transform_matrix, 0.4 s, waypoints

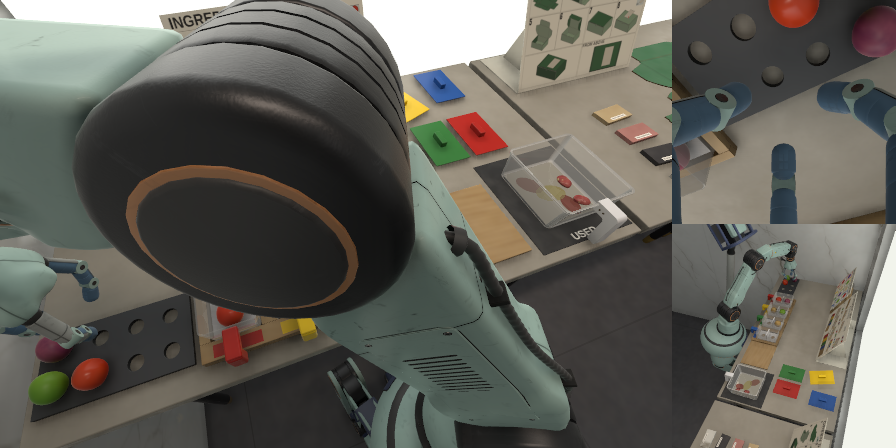R 311 438 113, -1 0 -100, 92 39 -1, 48, tips 0 -32 147, 28 16 147, -28 16 147. Base. Head -29 57. Camera 39 177 528, 47 -26 -84, -48 -88 0
matrix: -0.388 0.921 -0.006 0.311 0.921 0.388 -0.004 0.438 -0.001 -0.007 -1.000 0.113; gripper: 0.048; thumb: 0.000 -0.032 0.147; index: 0.028 0.016 0.147; middle: -0.028 0.016 0.147
base: 0.000 0.000 0.000
head: -0.501 1.001

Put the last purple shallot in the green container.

matrix: -0.498 0.867 -0.001 0.334 0.867 0.498 0.003 0.519 0.003 0.001 -1.000 0.092; middle: -0.027 0.016 0.147
